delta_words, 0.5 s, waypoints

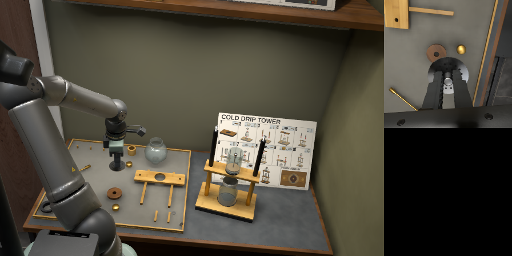R -193 911 1017, 0 100 0, 13 0 -99, 13. Base. Camera 1910, 5 59 81, 100 -8 0

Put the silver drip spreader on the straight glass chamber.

R right 167 up 82 near 27 tipaway 0 close 13 B500500500
